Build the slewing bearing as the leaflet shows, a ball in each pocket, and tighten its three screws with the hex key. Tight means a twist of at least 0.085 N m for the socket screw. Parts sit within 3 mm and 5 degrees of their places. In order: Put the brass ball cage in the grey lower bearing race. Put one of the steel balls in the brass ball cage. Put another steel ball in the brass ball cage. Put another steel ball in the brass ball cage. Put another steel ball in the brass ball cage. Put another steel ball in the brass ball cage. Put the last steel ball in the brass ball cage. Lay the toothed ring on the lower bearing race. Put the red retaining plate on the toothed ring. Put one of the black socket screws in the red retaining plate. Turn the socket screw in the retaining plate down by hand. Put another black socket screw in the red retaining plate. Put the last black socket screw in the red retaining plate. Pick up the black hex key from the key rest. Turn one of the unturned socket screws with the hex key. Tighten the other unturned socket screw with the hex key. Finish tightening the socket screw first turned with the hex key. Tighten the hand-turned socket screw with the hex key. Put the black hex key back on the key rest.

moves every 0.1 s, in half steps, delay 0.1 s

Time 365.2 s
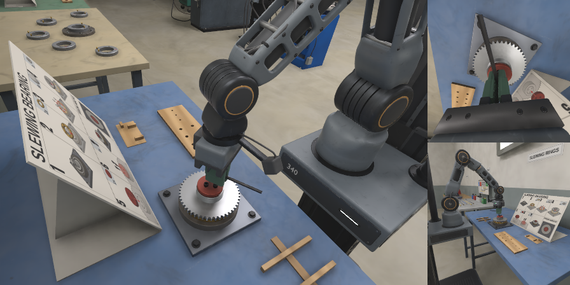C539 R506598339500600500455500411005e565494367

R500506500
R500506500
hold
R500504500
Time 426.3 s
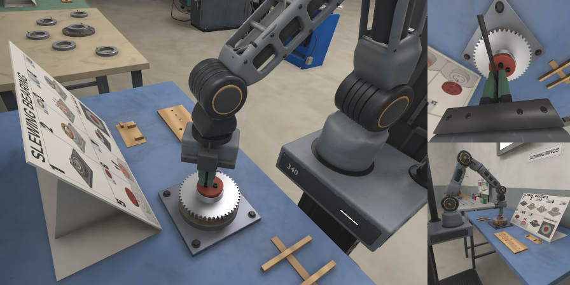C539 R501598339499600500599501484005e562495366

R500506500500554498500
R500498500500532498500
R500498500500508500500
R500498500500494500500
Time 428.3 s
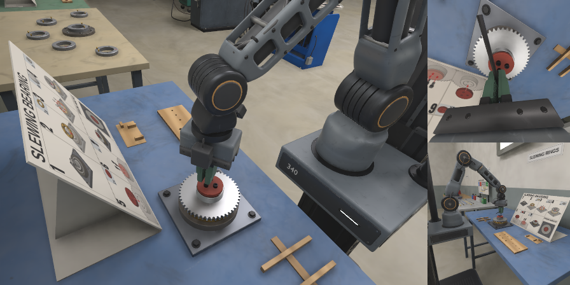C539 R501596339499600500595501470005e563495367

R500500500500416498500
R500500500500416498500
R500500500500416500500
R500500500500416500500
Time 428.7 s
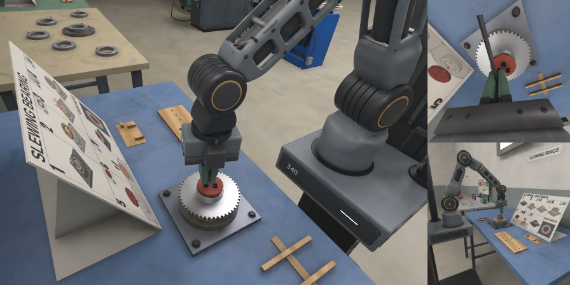C539 R501596339500600500596500529005e563495366

R500500500500416500500
R500500500500416500500
R500500500500418500500
R500500500500416500500
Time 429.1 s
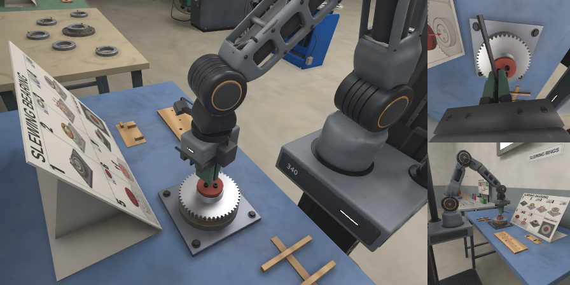C539 R501596339499600500562501579005e563495367

R500500500500416500500
R500500500500416500500
R500498500502418500500
R500498500502416500500
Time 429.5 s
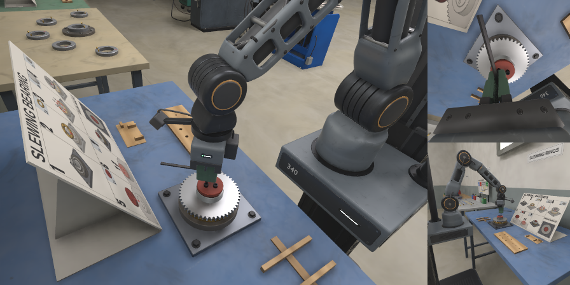C539 R501596339499600499506501600005e563495367

R500500500500416500500
R500500500500416500500
R500500500500416500500
R500500500500416500500
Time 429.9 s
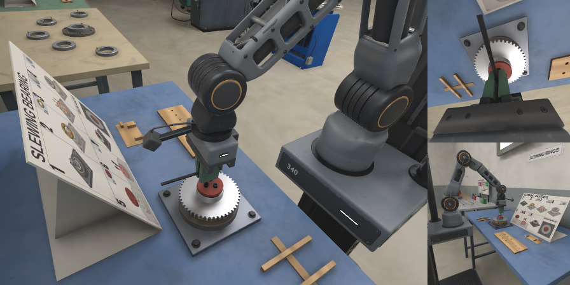C539 R501596339500600500448500585005e563495367

R500500500500416500500
R500500500500416500500
R500500500502416500500
R500500500502418500500
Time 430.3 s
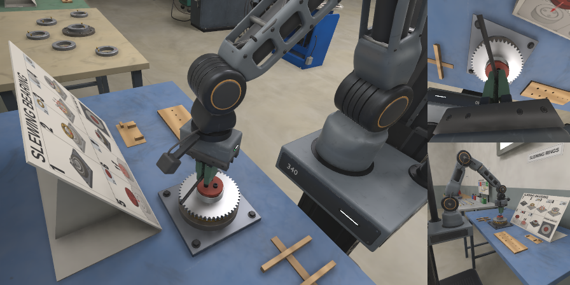C539 R501596339500600500408500540005e563495367

R500500500500416500500
R500500500500416500500
R500500500500416500500
R500500500500416500500
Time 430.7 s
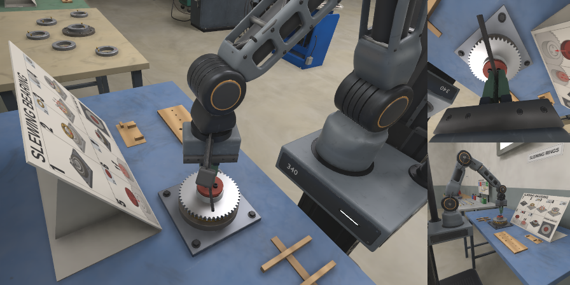C539 R501596339500600500402500480005e563495366

R500500500500436500500
R500500500500468500500
hold
hold
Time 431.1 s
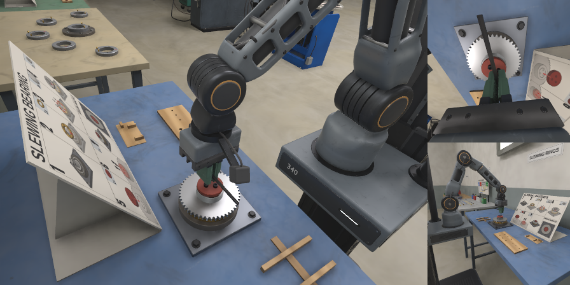C539 R501596339500600500420500440005e563495366

R500500500500500500500
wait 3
R500502502
R500504502
R500506500
R500504500
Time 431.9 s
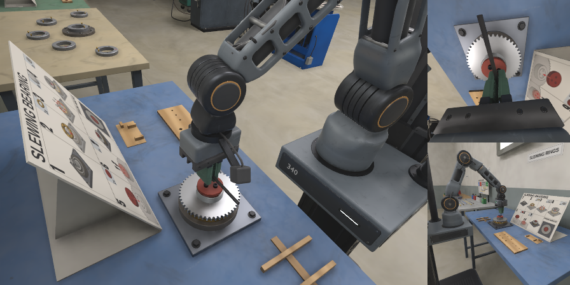C539 R501596339500600500420500440005e562495366

R500504500
R500504500
R500506500
R500506500
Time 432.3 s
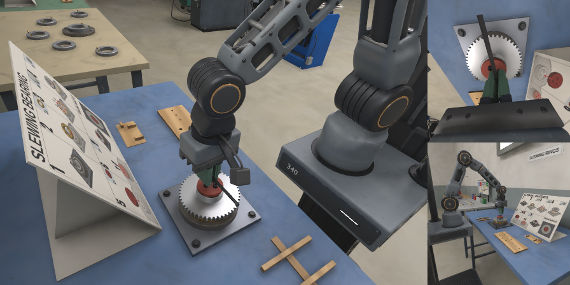C539 R501597339500600500420500440005e562495366

hold
hold
R500506500
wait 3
R500508500
R500508500500512498500
R500508500500536498500
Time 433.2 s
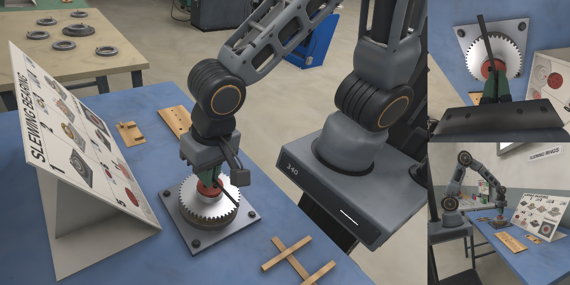C539 R501598339500600500420500440005e562495366

R500508500500552500500
R500508500500558500500
R502508500500560500500
R502508500500560500500
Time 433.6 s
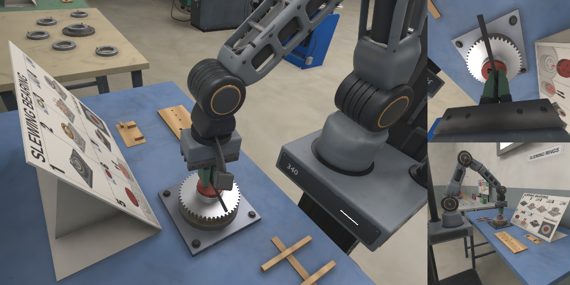C539 R501598339500600500405500467005e562495366

R502506500500560500500
R500508500500558498500
R500508500500560498500
R500508500500560498500
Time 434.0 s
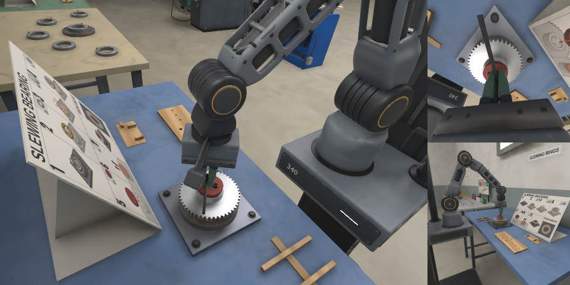C539 R501598339500600500400500509005e562495366

R500508500500560500500
R500508500500560500500
R502508500500560500500
R502508500500558500500
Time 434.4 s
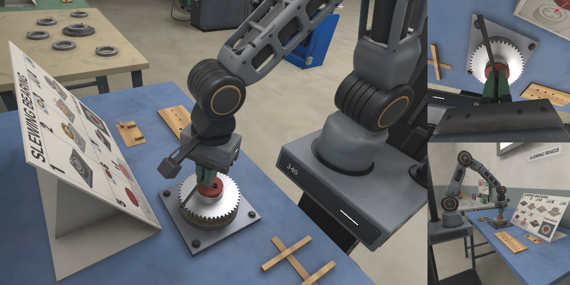C539 R501598339500600500414500550005e562495366

R502508500500558500500
R500508500498560498500
R500508500498560498500
R500508500500560500500
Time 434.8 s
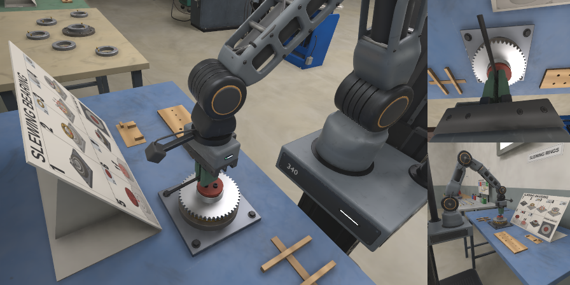C539 R501598339499600500442500581005e562495366

R500506500500558500500
R500508500500560500500
R500508500500560500500
R500508500500560500500
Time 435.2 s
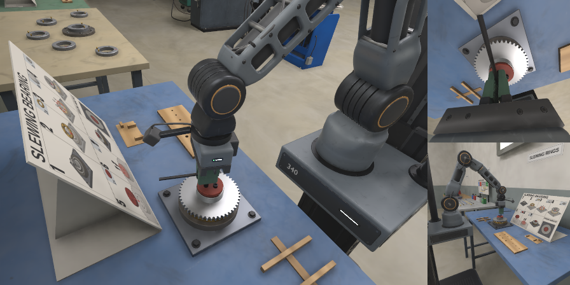C539 R501598339499600500481500598005e562495366

R500508500500558500500
R502508500500560500500
R502506500500560500500
R500508500500560498500
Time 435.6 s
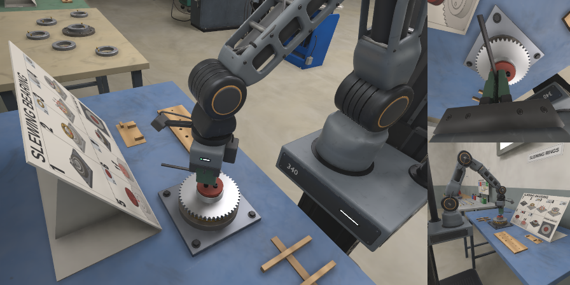C539 R501598339499600500523500597005e562495366

R500508500500558498500
R500508500500560500500
R500508500500560500500
R500508500500560500500
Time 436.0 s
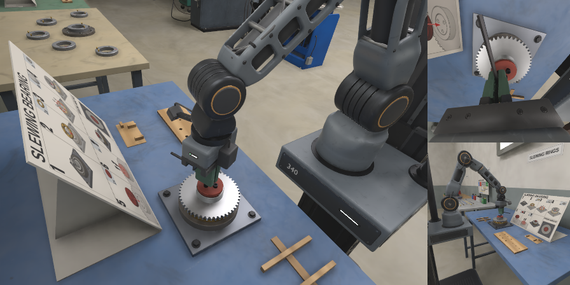C539 R501598339499600500561500579005e562495366

R500508500500558500500
R500508500500558500500
R500508500500560500500
R500506500500560500500
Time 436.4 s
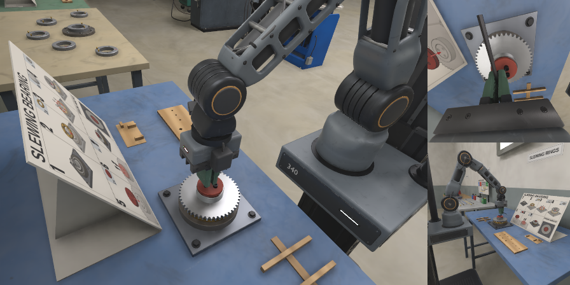C539 R501598339499600500588500547005e562495366

R500508500500560500500
R500508500500560500500
R500508500500558500500
R500508500500558500500
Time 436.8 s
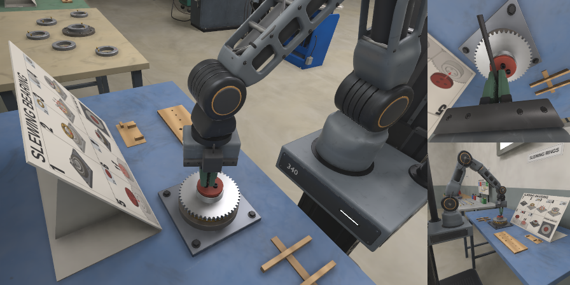C539 R501598339499600501600501506005e562495366

R500508500500560500500
R500508500500560500500
R502502500500544500500
R502498500500518500500
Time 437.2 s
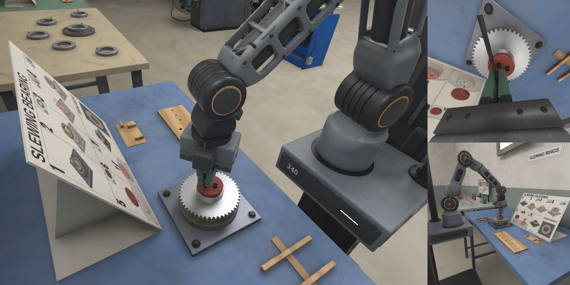C539 R501598339499600501594501465005e562495366

R502498500500498500500
R500498500500492500500
R500498500500494500500
R500496500500496500500
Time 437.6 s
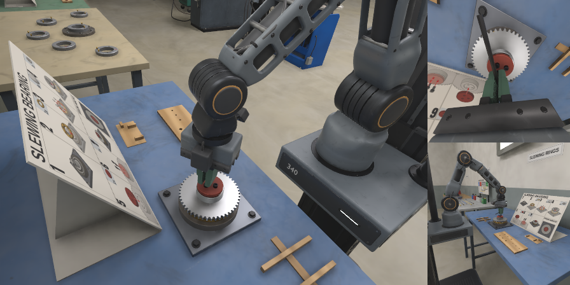C539 R501598339499600500592501460005e562495366

R500494500
R500494500
R500496500
R500498500
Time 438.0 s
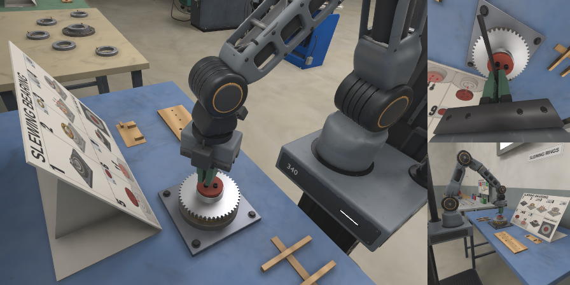C539 R501597339499600500592501461005e563495366

hold
hold
hold
R500500502500494500500
R500500502500486500500
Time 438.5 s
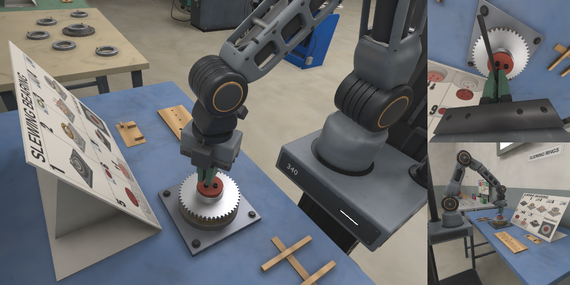C539 R501596339499600500592501462005e563495366

R500500500500476500500
R500500500500468500500
R500500500500464500500
R498498500500462498500
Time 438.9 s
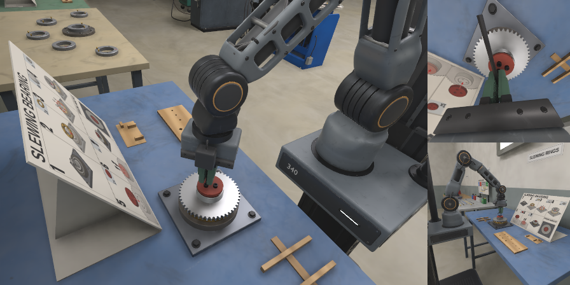C539 R501596339499600500598501480005e563495366

R498498500500460498500
R500500500500460500500
R500500500500460500500
R500500500500460500500
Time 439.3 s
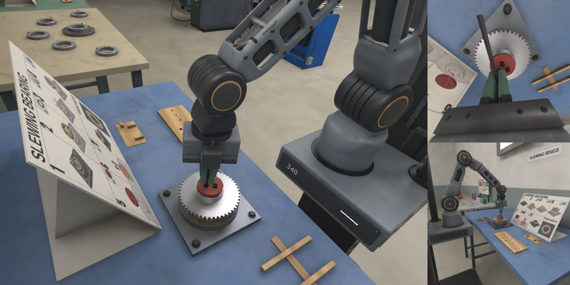C539 R501596339500600500600500509005e563495366

R500500500500460500500
R500500500500460500500
R500498500500460500500
R500500500500460498500
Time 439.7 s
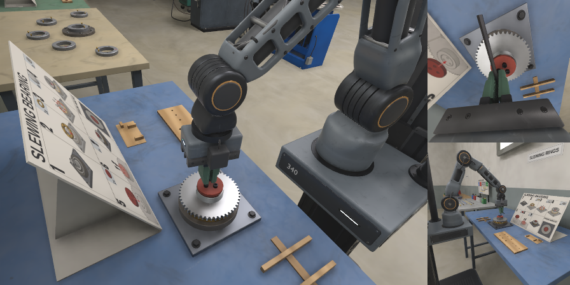C539 R501596339500600500593500537005e563495367

R500500502500462498500
R500500500500462500500
R500500500500460500500
R500500500500460500500
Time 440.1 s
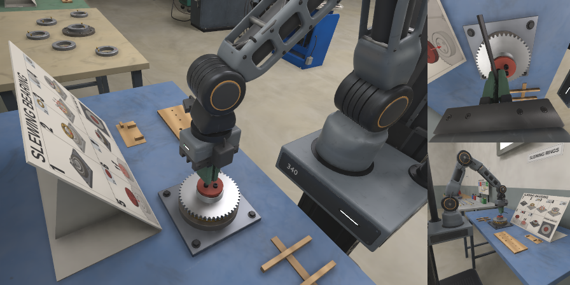C539 R501596339500600500578500562005e562495366

R498500500500460500500
R500500500500460500500
R500500500500460500500
R500500500500462500500
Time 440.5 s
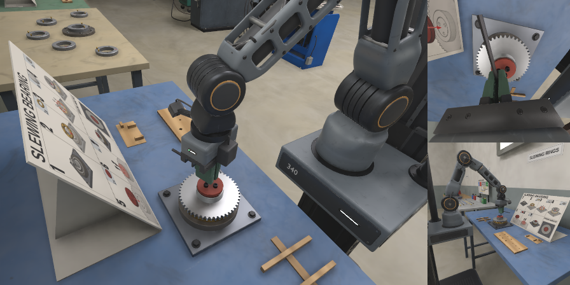C539 R501596339500600500557500582005e562495366

R498500500500462500500
R500500500500460500500
R500500500500460500500
R500500500500460500500
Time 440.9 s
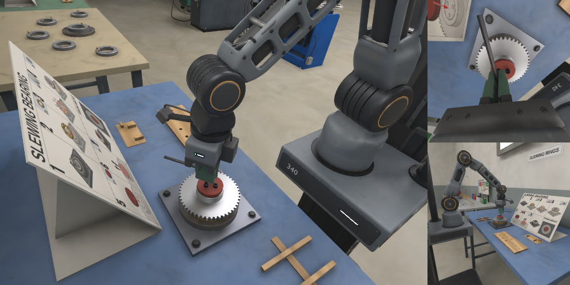C539 R501596339500600500531500595005e562495366

R500500500500460500500
R500500500500460500500
R500500500500460500500
R500500500500460500500
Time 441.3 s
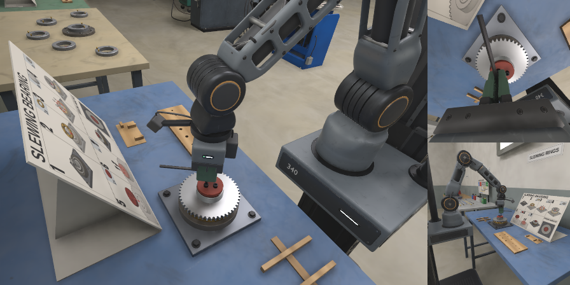C539 R501596339500600500502500600005e562495366

R500500500500462500500
R500498500500462500500
R500498500500460500500
R500500502500460500500
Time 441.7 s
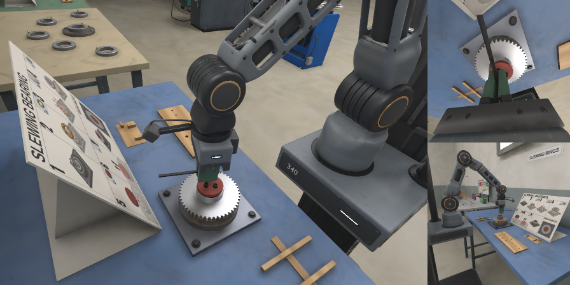C539 R501596339500600500474500596005e562495366

R500500502500466500500
R500500500500472500500
R500500500500478500500
R500500500500484500500
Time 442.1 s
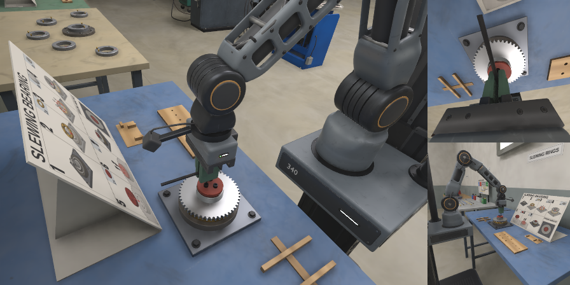C539 R501596339500600500452500587005e562495367

R500500500500490500500
R500500500500494500500
R500500500500496500500
hold
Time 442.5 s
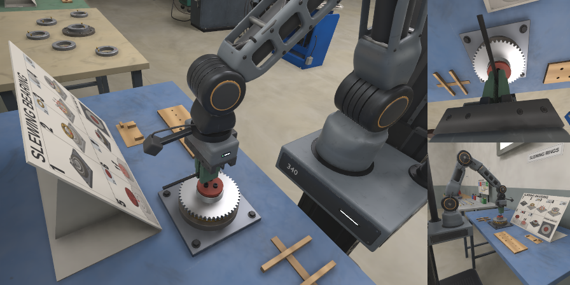C539 R501596339500600500445500584005e562495366

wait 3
R500502500
R500504500
R500504500
R500502500
